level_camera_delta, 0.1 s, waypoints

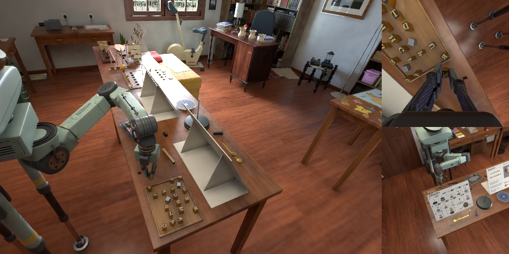R -131 660 539, 0 100 0, -99 0 13, 14. Base. Camera 746, 4 60 80, 100 -6 0

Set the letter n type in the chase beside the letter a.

R488500528500482500496 B500500500
